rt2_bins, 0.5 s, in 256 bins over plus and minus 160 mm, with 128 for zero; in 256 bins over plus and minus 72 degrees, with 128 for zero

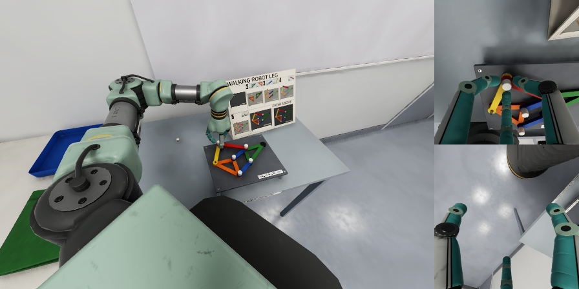R 384 -303 349, 0 0 -100, 56 83 0, 142, tips 0 -82 147, 71 41 147, -71 41 147. L 447 314 96, 0 0 -100, 99 -15 0, 26, tips 0 21 146, 18 -11 146, -19 -11 147. Base. Head 37 48. Camera 88 48 584, 52 40 -75, 61 -79 0

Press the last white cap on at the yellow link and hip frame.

0 128 128 128 128 128 128 0 128 128 128 128 128 128 128 128 128 111 194 146 128 128 128 203 128 130 128 128 128 128 127 128 128 128 128 128 128 128
